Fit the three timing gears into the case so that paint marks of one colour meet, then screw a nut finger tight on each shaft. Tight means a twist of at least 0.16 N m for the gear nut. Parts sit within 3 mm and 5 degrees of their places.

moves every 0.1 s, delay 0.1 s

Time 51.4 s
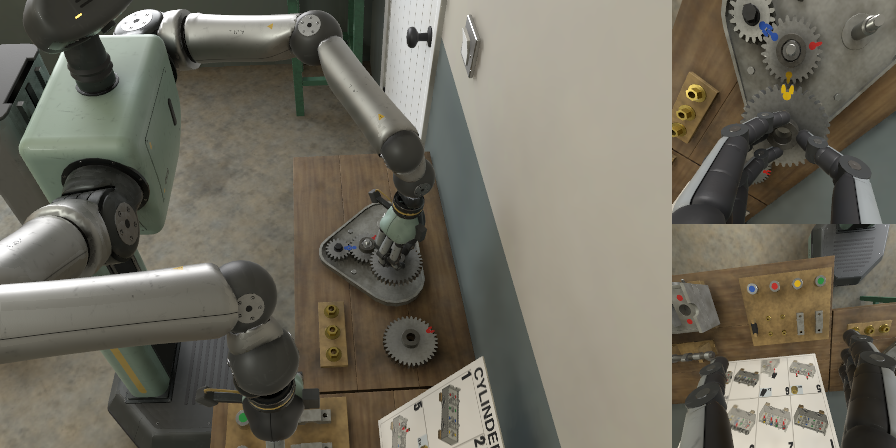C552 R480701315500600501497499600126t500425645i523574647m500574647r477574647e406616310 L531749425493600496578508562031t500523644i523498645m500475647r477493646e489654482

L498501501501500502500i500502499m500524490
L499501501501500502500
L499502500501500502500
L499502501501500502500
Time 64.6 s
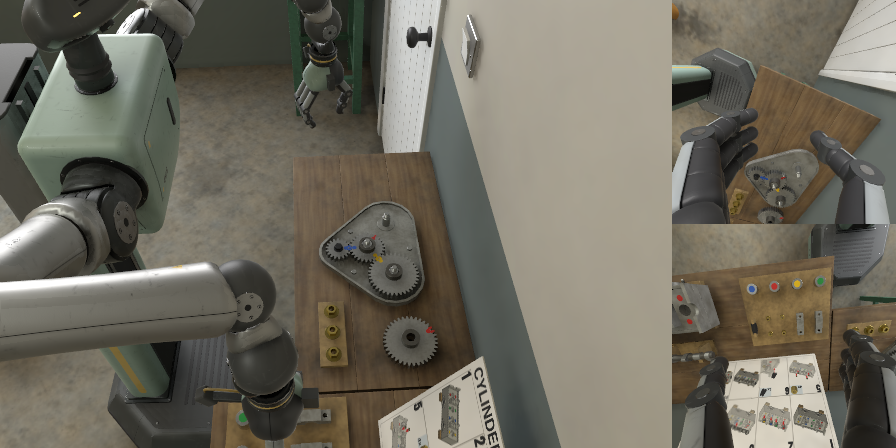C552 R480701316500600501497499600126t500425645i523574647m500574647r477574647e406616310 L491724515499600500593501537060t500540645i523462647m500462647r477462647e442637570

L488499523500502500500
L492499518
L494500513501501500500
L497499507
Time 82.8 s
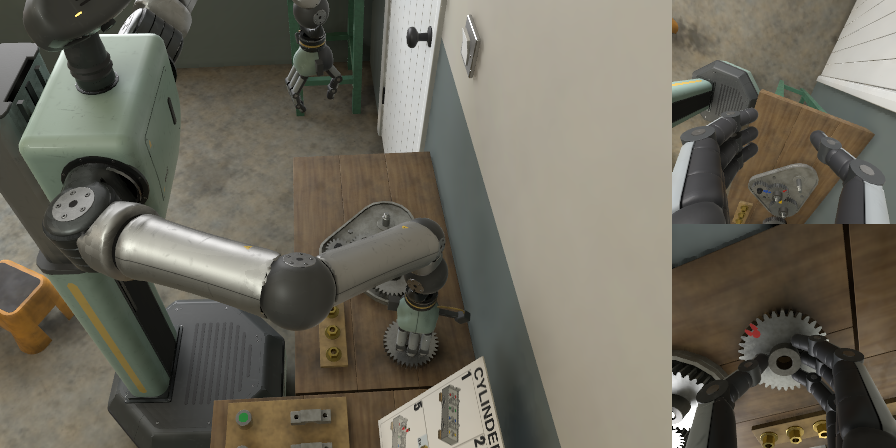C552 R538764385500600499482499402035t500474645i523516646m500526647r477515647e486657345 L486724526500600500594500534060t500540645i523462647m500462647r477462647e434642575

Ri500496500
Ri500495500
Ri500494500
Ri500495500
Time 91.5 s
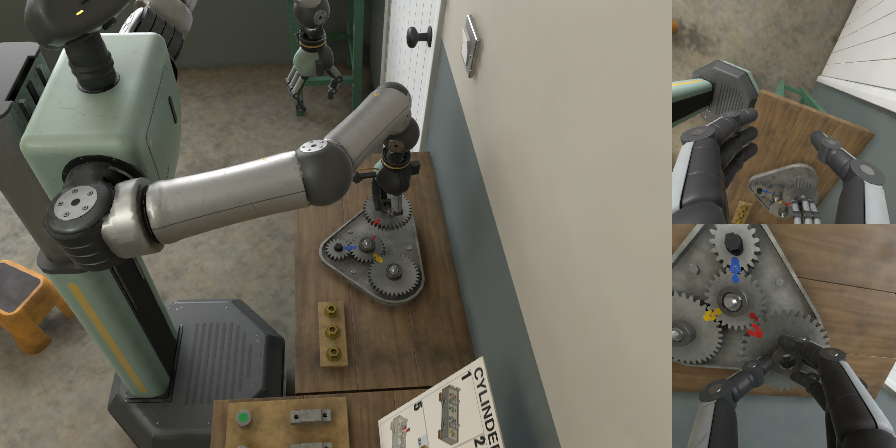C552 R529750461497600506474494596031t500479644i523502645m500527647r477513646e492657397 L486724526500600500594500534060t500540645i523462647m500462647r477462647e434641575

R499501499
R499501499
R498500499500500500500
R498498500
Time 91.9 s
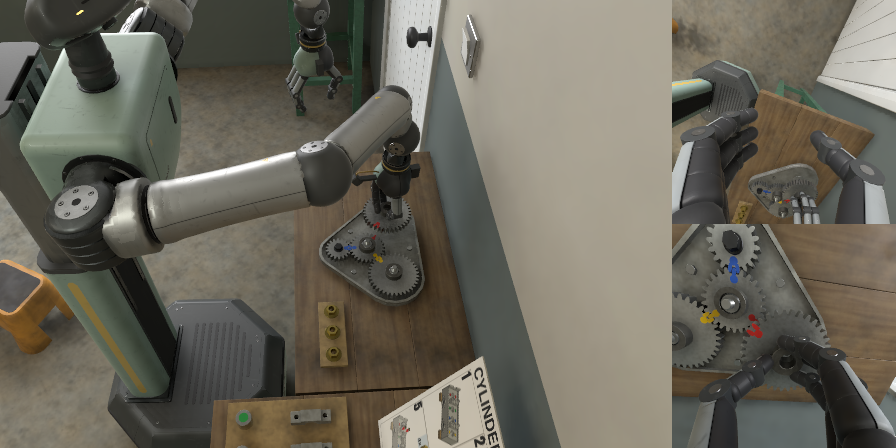C552 R529753461495600506474493596031t500479644i523502645m500527647r477513646e492658398 L486724526500600500594500534060t500540645i523462647m500462647r477462647e434641575

hold
hold
hold
R499496498
R499497498
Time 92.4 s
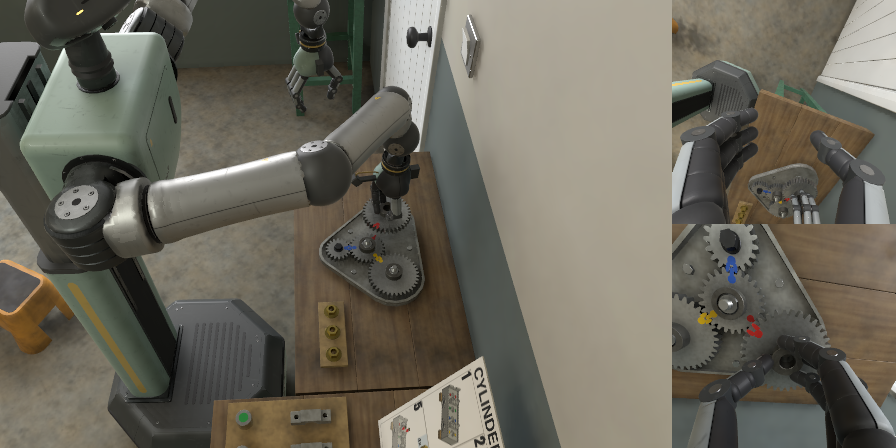C552 R529753461495600505474494596031t500479644i523502645m500527647r477513646e492658398 L486724526500600500594500534060t500540645i523462647m500462647r477462647e434641575

R499498498t500525489i500504502m500473488
R499498499
R499498499
R499499499
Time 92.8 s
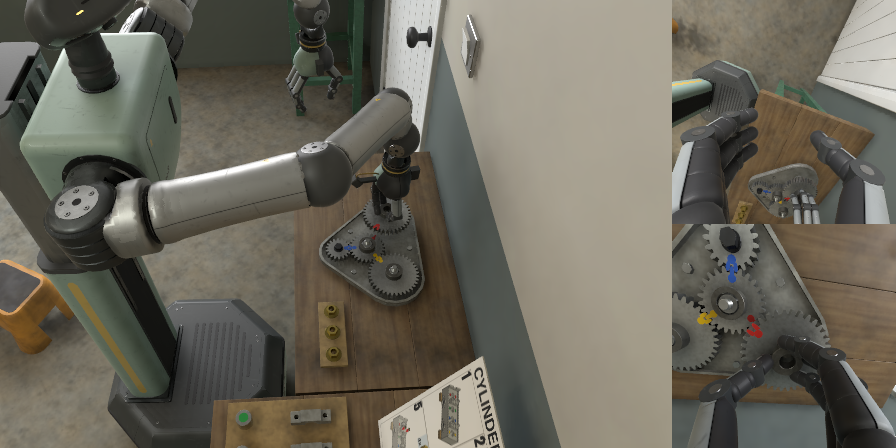C552 R529754461495600505474494596031t500479644i523503646m500527647r477513646e492659399 L486724526500600500594500534060t500540645i523462647m500462647r477462647e434641575

R499499499
R499499499
R499498498
R498498498
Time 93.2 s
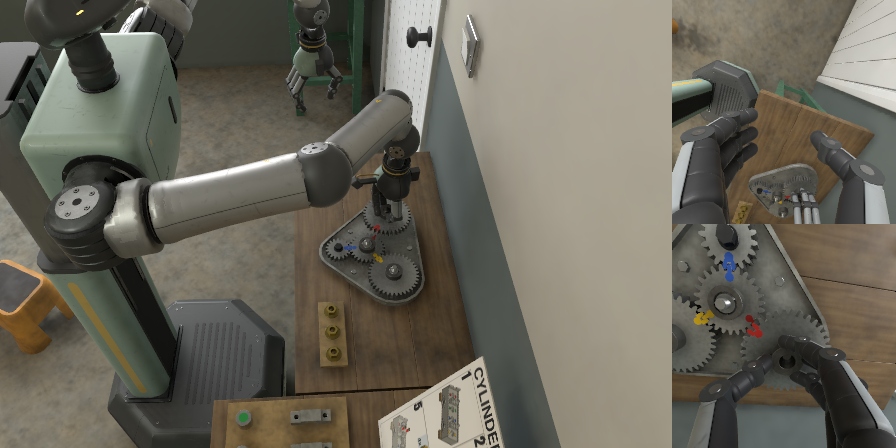C552 R529756461495600505474494596031t500479644i523503646m500527646r477513646e492660399 L486724526500600500594500534060t500540645i523462647m500462647r477462647e434641575

hold
Ri500502501r500484493
hold
hold
R499496498
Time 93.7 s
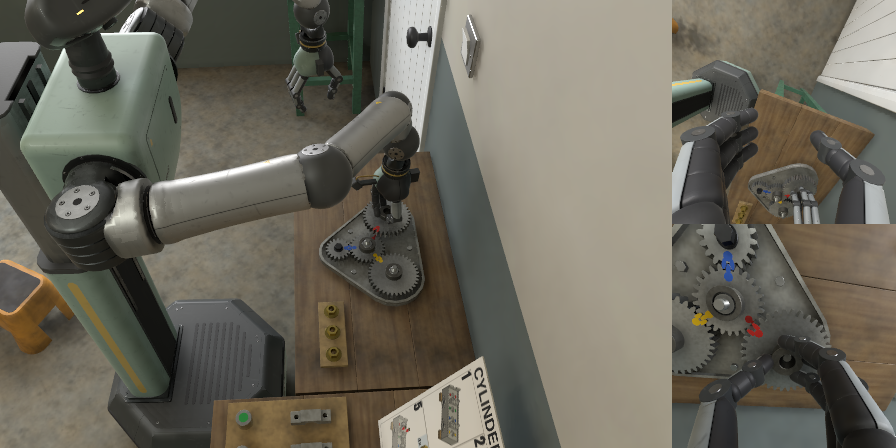C552 R529756461495600506474493596031t500479644i523503646m500527646r477513646e492660399 L486724526500600500594500534060t500540645i523462647m500462647r477462647e434641575

R499497499
R499499499
R499500498
R499500498
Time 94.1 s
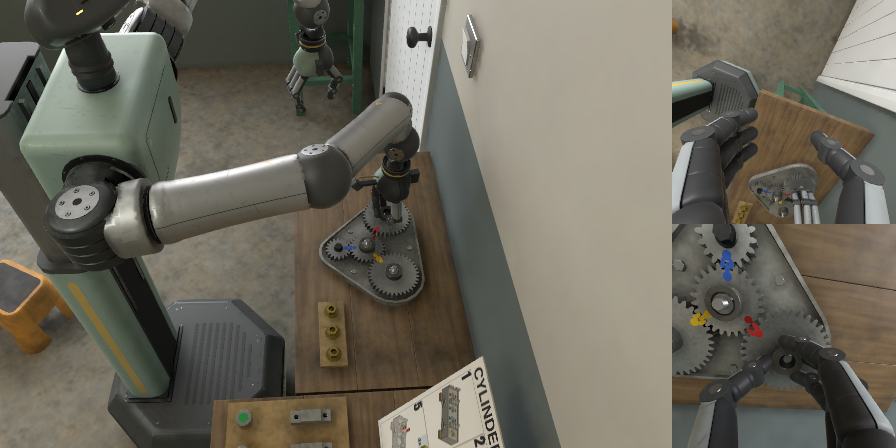C552 R529757461495600505474493596031t500479644i523503646m500527646r477513646e492661399 L486724526500600500594500534060t500540645i523462647m500462647r477462647e434641575

R499500498
R499499498
R499498498
hold
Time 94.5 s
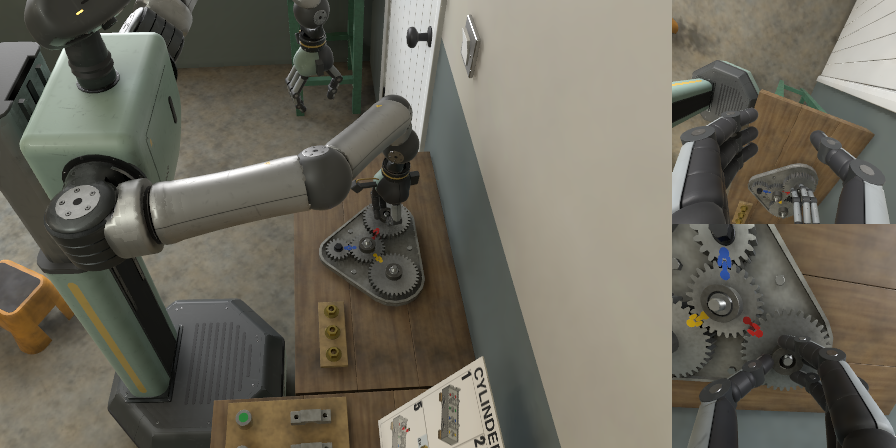C552 R529758461495600506474493596031t500479644i523503646m500527646r477513646e492662399 L486724526500600500594500534060t500540645i523462647m500462647r477462647e434641575

R499497498
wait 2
R499497499
R499498499
R499499499e499500506
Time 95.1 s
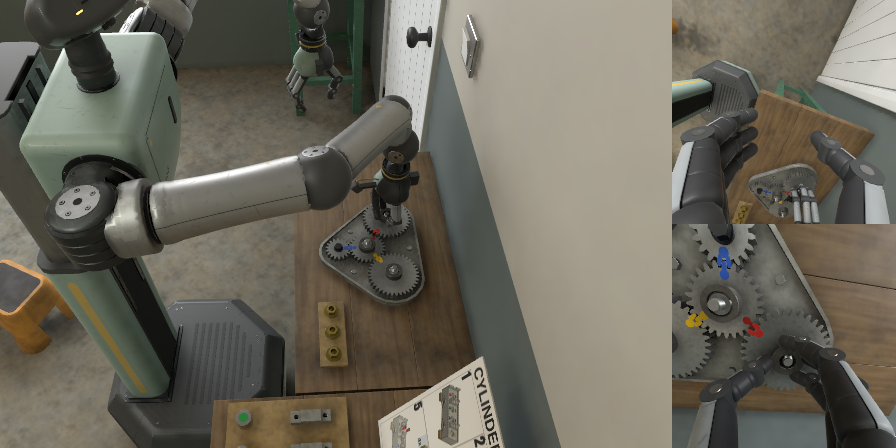C552 R529759461495600505474494596031t500479644i523503646m500527646r477513646e492662399 L486724526500600500594500534060t500540645i523462647m500462647r477462647e435641575

R499499499 Le501500500
R499500498e499501504
R499501498 Le500503499
R499498499e499499504
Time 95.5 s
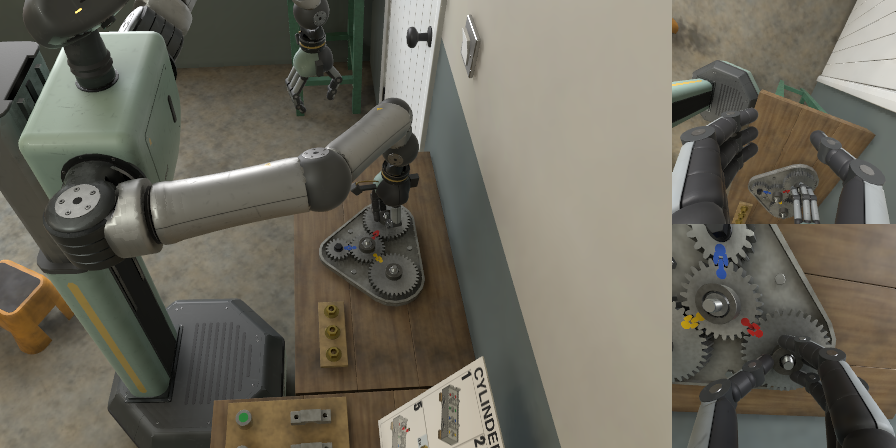C552 R529760461495600505474494596031t500479644i523503646m500528646r477513646e492663400 L486724526500600500594500534060t500540645i523462647m500462647r477462647e435640575

R499499499 Le500504499
Re499498505
Le500504499
Re499499504
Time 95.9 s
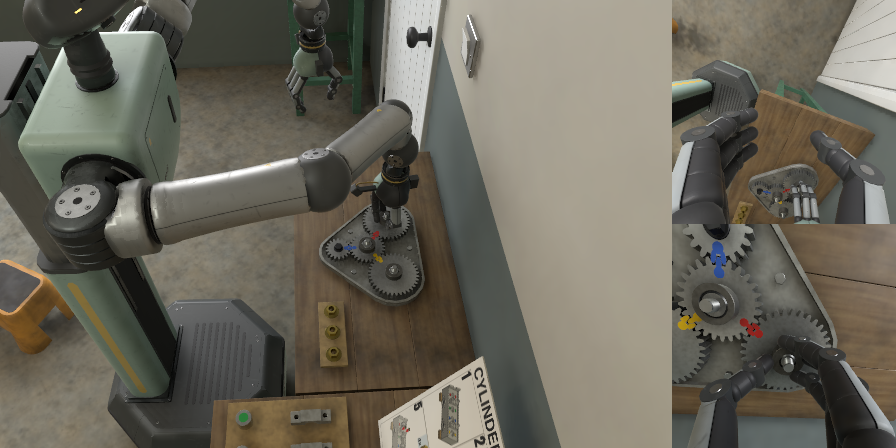C552 R529761461495600505474494596031t500479644i523503646m500528646r477512646e492663400 L486724526500600500594500534060t500540645i523462647m500462647r477462647e435640575

Le500504499
Re499499504
hold
Rt500524489i500501500m500472488
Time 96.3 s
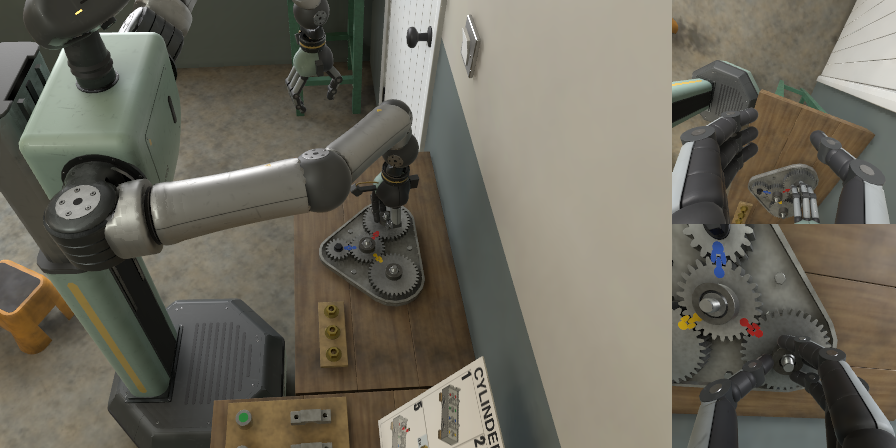C552 R529761461495600505474494596031t500479644i523503646m500528646r477512646e492663400 L486724526500600500594500534060t500540645i523462647m500462647r477462647e434641575

R499500499t500518493m500479493r500488495
Rt500506498m500492498r500496499
R499499499500500500500t500499500i500501500m500501500r500501500
hold
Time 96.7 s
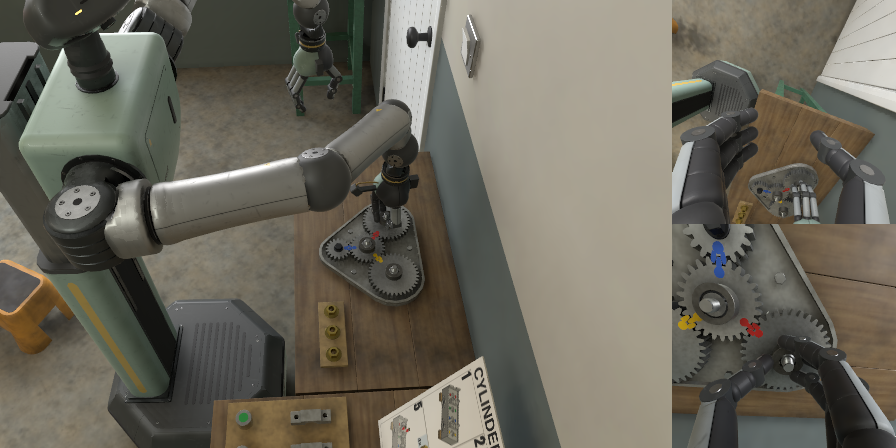C552 R529761461496600505474494596031t500479644i523503646m500528646r477513646e492664400 L486724526500600500594500534060t500540645i523462647m500462647r477462647e434641575

Rt500499500i500502501r500501500
Rm500501500
Rt500497500i500505501m500502500r500503500
Rt500492500i500512500m500507500r500510500
Rt500488501i500519500m500510500r500518500
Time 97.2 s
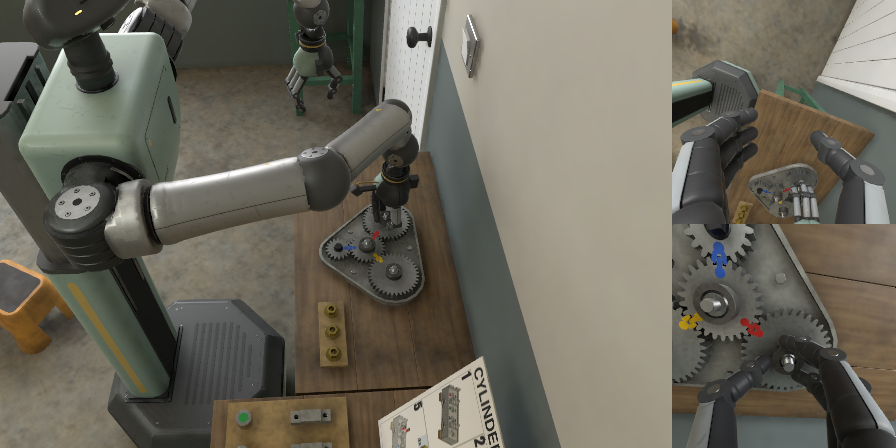C552 R529761461495600505474494596037t500476644i523504646m500531646r477515646e492664400 L486724526500600500594500534060t500540645i523462647m500462647r477462647e435641575

Rt500487501i500528500m500511500r500522500
Rt500489501i500532499m500506500r500516500
Rt500491500i500522499m500502500r500505500
Rt500492500i500507500m500499500r500499500
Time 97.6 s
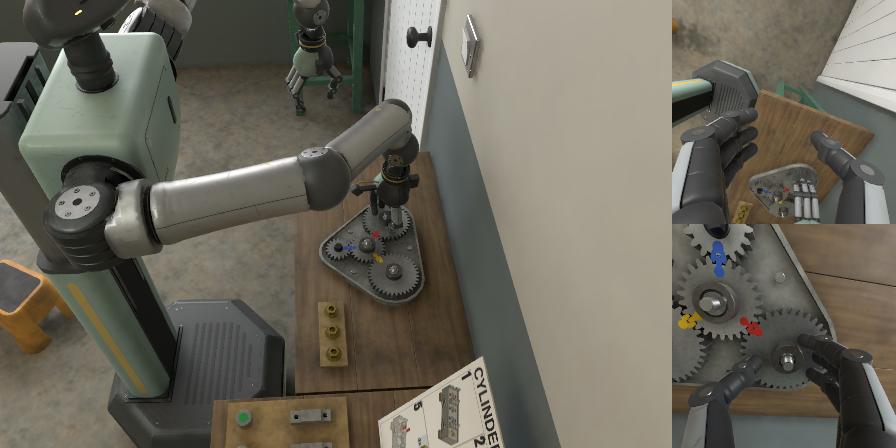C552 R529761461495600505474494596059t500465645i523533645m500541647r477536646e492663400 L486724526500600500594500534060t500540645i523462647m500462647r477462647e435641575

Ri500498501m500498500r500497500
Rt500495500i500495501m500497500
Rm500497500
Rt500498500i500498501m500497500
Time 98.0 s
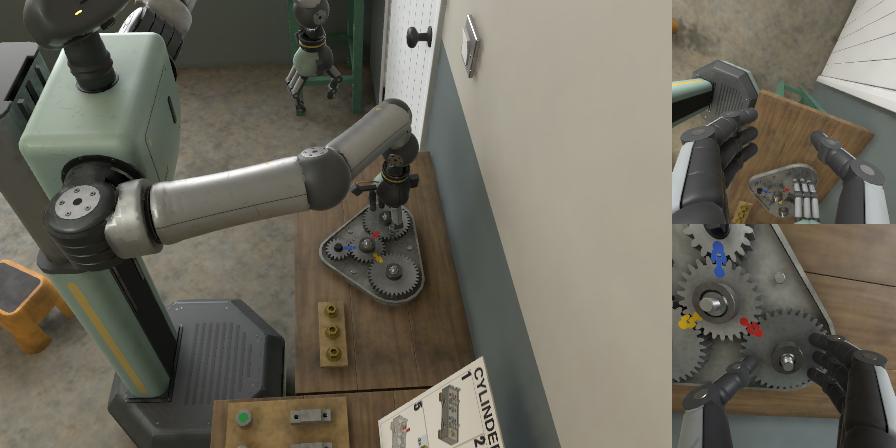C552 R529761461495600505474494596062t500459645i523534646m500539647r477534646e492663400 L486724526500600500594500534060t500540645i523462647m500462647r477462647e435641575

Rm500497500
R498498498t500500501m500497500e499497503
R498494498500497499500m500496500 Le501500500
R498488498499494499500t500503500e498490503
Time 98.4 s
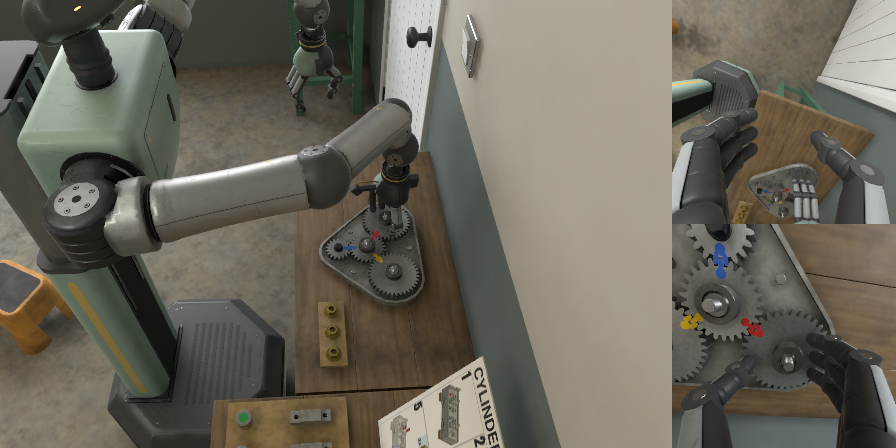C552 R529760461496600505472494596059t500459645i523533647m500536647r477534646e492662400 L486724526500600500594500534060t500540645i523462647m500462647r477462647e435640575

R497481497499492499500t500504500
R497473496499490498500t500505500
R494476492498489498500t500505500
R494480488498490498500
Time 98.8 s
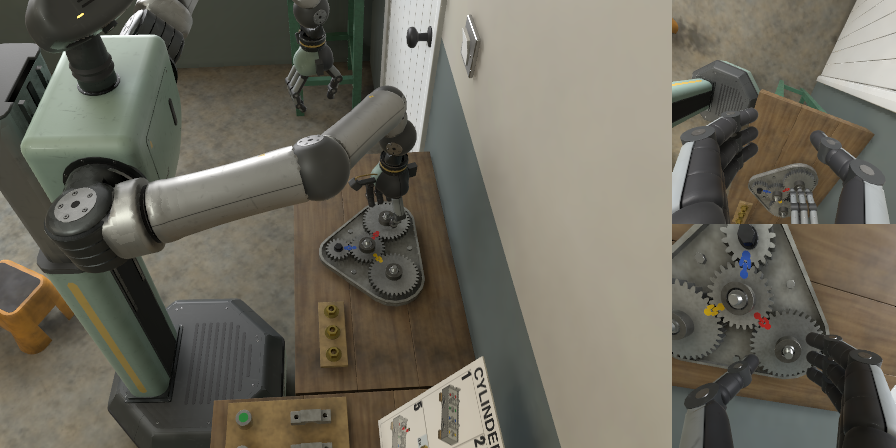C552 R528751459498600502459498591053t500463645i523533647m500534647r477534646e491654398 L486724526500600500594500534060t500540645i523462647m500462647r477462647e434642575

R495484489499492498500
R495489492499494499500
R497494495
hold
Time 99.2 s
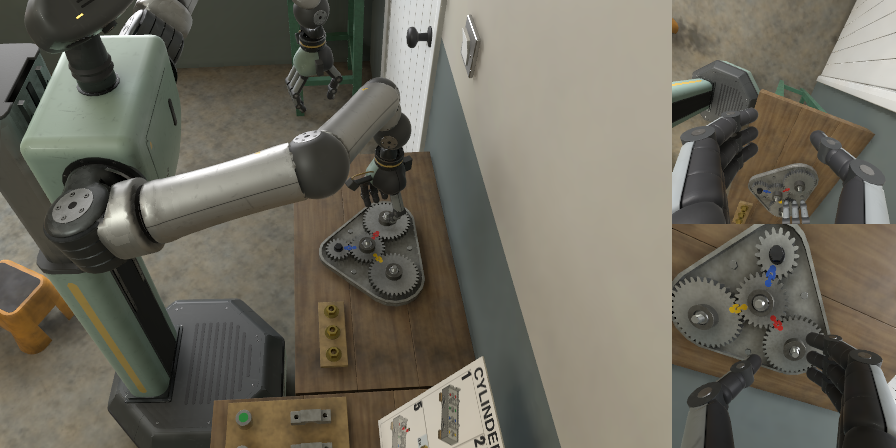C552 R526746456500600500451500587051t500465645i523533647m500534647r477534646e491650395 L486724526500600500594500534060t500540645i523462647m500462647r477462647e434642575

hold
hold
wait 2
Rt500497501i500506501m500503501r500505502
Rt500486504i500524502m500514503r500526502
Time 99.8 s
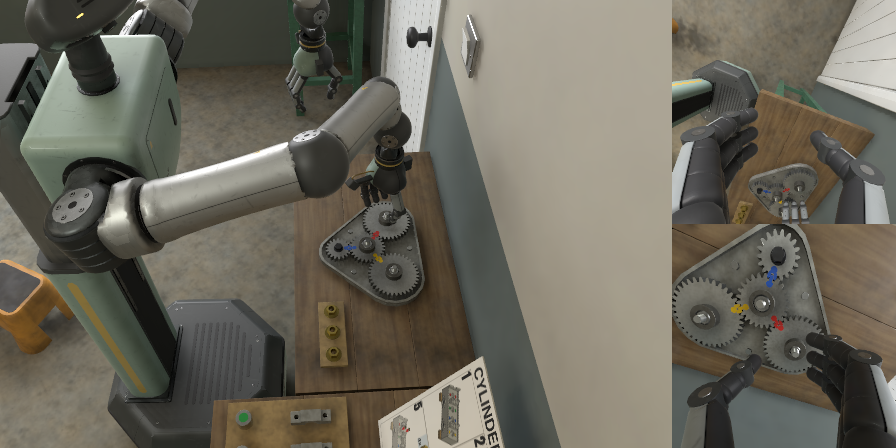C552 R526746456500600500451500587052t500465645i523534647m500534647r477535647e491650395 L486724526500600500594500534060t500540645i523462647m500462647r477462647e434642575

Rt500473503i500542498m500528502r500550494
Rt500464499i500556486m500534499r500552489
Rt500473497m500528497r500543483
Rt500483497i500529484m500516497r500522487
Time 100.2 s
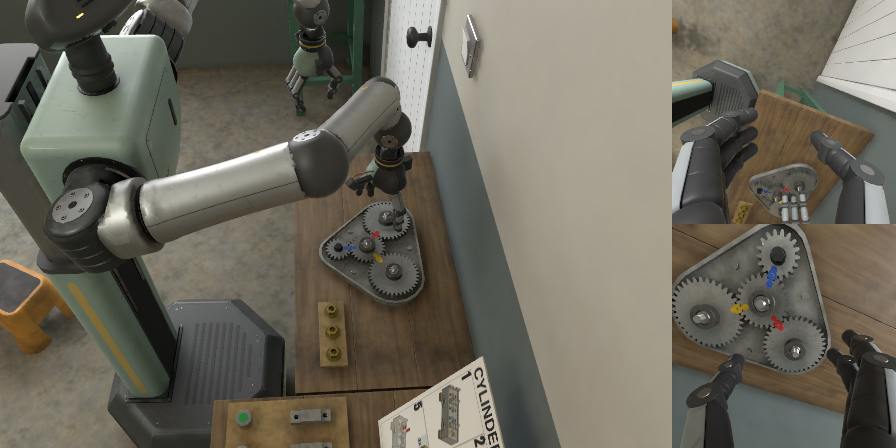C552 R526746456500600500451500587116t500434648i523588640m500568648r477590639e491650395 L486724526500600500594500534060t500540645i523462647m500462647r477462647e434642575

Rt500491497i500514490r500511491
Ri500508494r500507494
Rt500498499m500500499r500505496
R498499497500498499500t500503500m500496500
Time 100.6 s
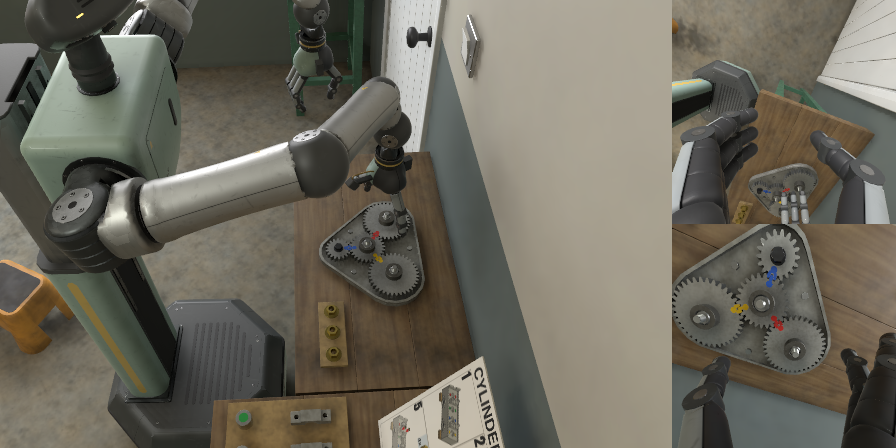C552 R526746456500600500451500587126t500426645i523602629m500574647r477602629e491650395 L486724526500600500594500534060t500540645i523462647m500462647r477462647e434642575

R497499495500497499500t500507500m500493500
R496499493500495500500t500510500m500490500
R495499491500493500500t500510500m500490500
R493498488500491500500t500509500m500489500
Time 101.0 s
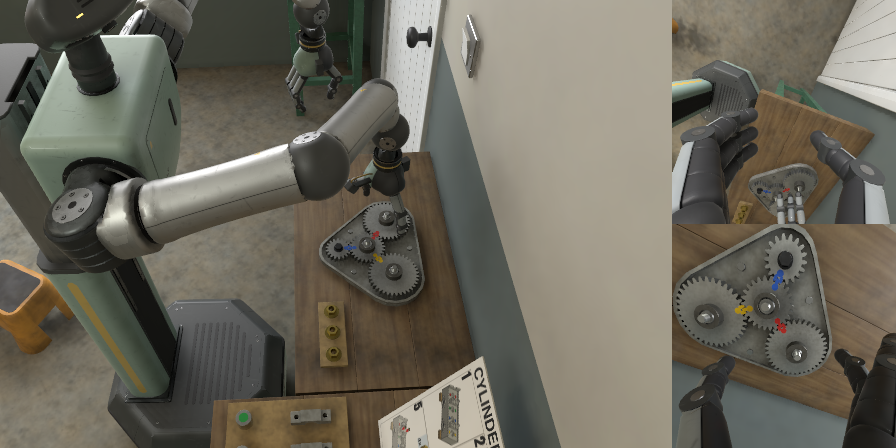C552 R525746453500600500444500583110t500435646i523603629m500563647r477603629e491649392 L486724526500600500594500534060t500540645i523462647m500462647r477462647e434642575

R492498486501490500500t500507500m500489500
R491498484501488500500t500506499m500489500
R490498483500486500500t500505499m500489500
R489499481500484500500t500506499m500489500
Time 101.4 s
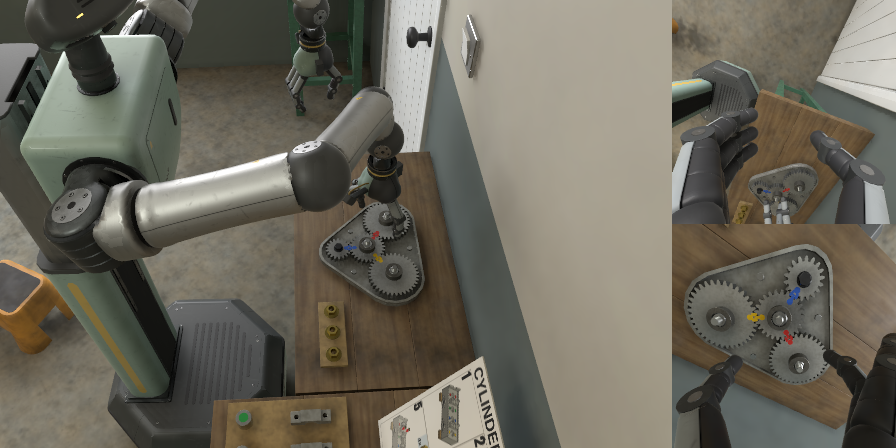C552 R521746447500600501430500571090t500443645i523603629m500550647r477603629e491646384 L486724526500600500594500534060t500540645i523462647m500462647r477462647e434642575

R488499480500482501500t500507500m500488500
R487498478500482500500t500508500m500488500
R486498478500482500500t500509500m500488500
R486499478500482500500t500509500m500488500
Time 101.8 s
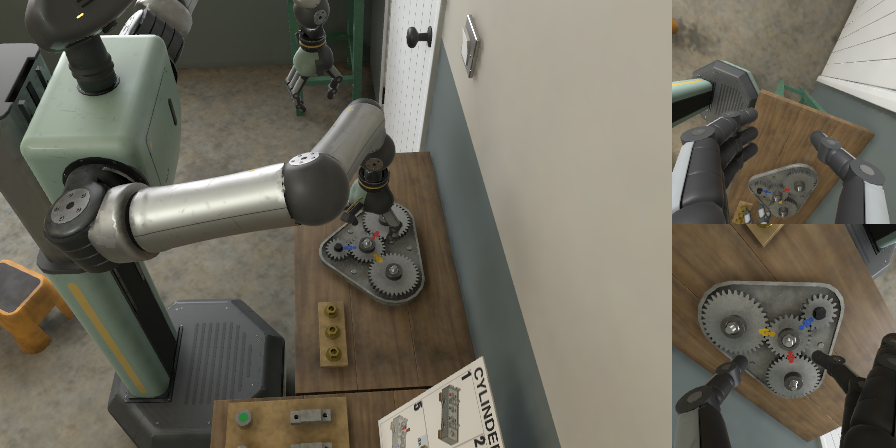C552 R516745438500600501413500549068t500450645i523603629m500537647r477603629e490643375 L486724526500600500594500534060t500540645i523462647m500462647r477462647e434642575

R487500478500482500500t500509500m500494500e496491484
R488501478500482500500t500509500m500495500
R488501478500482500500t500509500m500496500
R488501478500482500500t500510500
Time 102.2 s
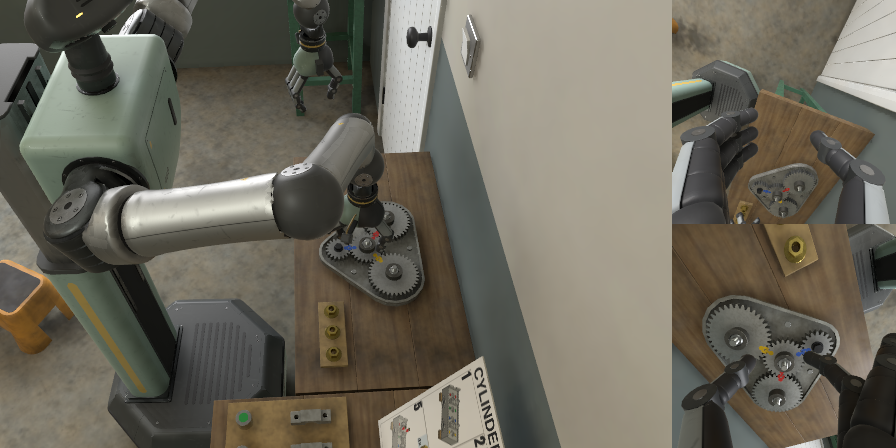C552 R511746429500600500403500524051t500460645i523603629m500529647r477603629e488639366 L486724526500600500594500534060t500540645i523462647m500462647r477462647e434642575

R488501479500482501500t500511500
R488502478499482501500t500505499m500492498r500499501
R488503478500482500500t500501500m500499500r500499500
R487504478500482500500t500502500r500500499
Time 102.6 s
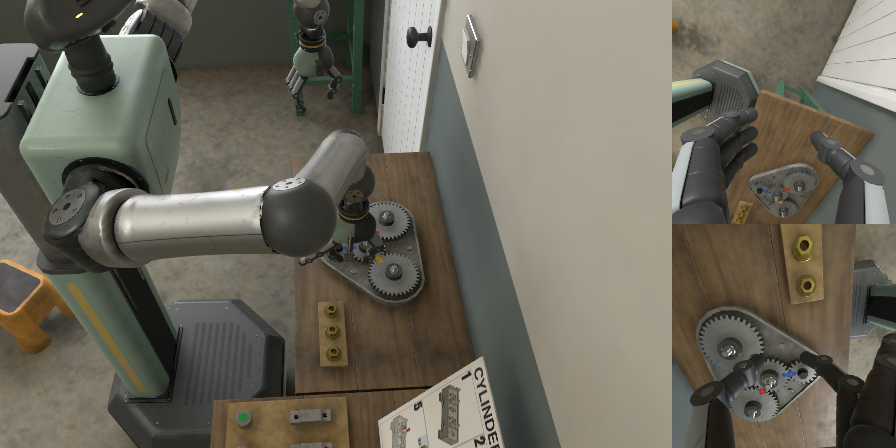C552 R506747420500600500400500496038t500468645i523603629m500523646r477602630e486638358 L486724526500600500594500534060t500540645i523462647m500462647r477462647e434642575

R487504479500482500500t500503500m500498500r500501500
R488505480500482500500t500514497i500497502m500483494r500498502e494497486
R488507480500483500500t500502500i500500499m500502500r500501500
R489508482500483500500t500501500i500501499m500505501
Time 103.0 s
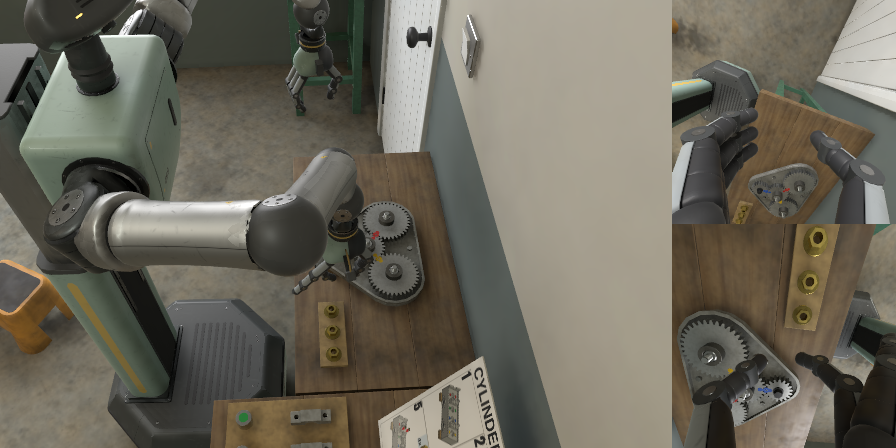C552 R501750411500600500405500469023t500475644i523600631m500516644r477601630e483637351 L486724526500600500594500534060t500540645i523462647m500462647r477462647e434642575

R490509483500484500500m500511503
R491509485500486500500
R492509488500487500500e499513487
R494509490500489500500
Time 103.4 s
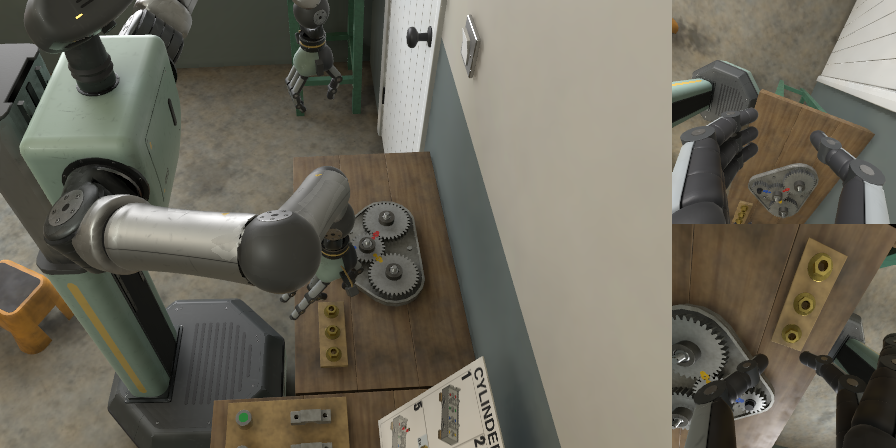C552 R497754405500600500414500448036t500473645i523603629m500526647r477603629e482640345 L486724526500600500594500534060t500540645i523462647m500462647r477462647e434642575

R496508492500492500500
R497506495500494500500
R497506497500495500500
R498503498500497500500
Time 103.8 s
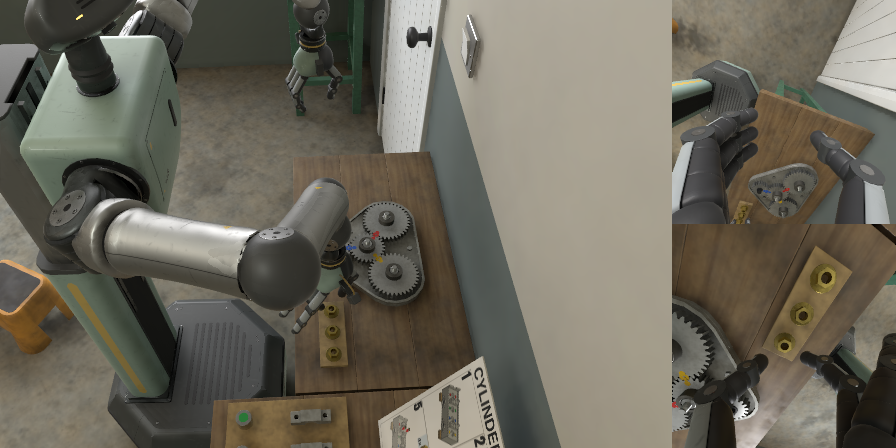C552 R496757403499600500420499440036t500473645i523603629m500526647r477603629e482642344 L486724526500600500594500534060t500540645i523462647m500462647r477462647e434642575

hold
hold
R499500499
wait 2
R500500500
hold
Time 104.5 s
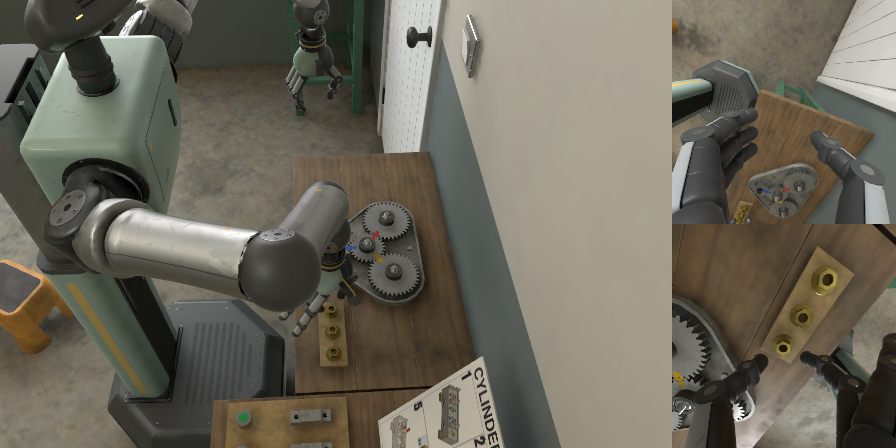C552 R496758403499600500421499439036t500473645i523603629m500526647r477603629e482643344 L486724526500600500594500534060t500540645i523462647m500462647r477462647e434642575

hold
R499501499
R499504499
R499506499500501500500
